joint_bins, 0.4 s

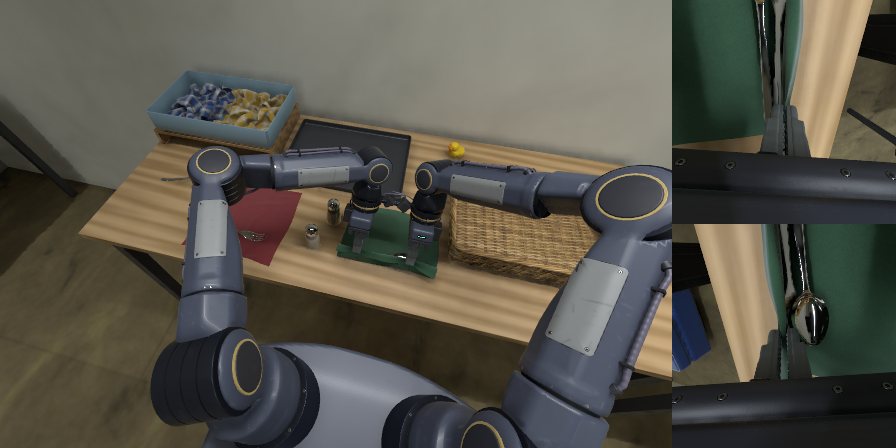R joints 3 58 28 86 -35 73 -47, 436 -68 49, -37 1 -93, 93 0 -37, 6. L joints 21 76 64 87 -65 94 -29, 434 68 49, -37 1 -93, -93 0 37, 2. Torso joints 567. Base. Head 15 55. Camera 44 19 710, 55 15 -82, 26 -97 0

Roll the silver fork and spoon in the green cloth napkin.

128 144 127 98 136 154 115 12 120 137 124 98 138 144 112 0 128 128 128 128 128 128
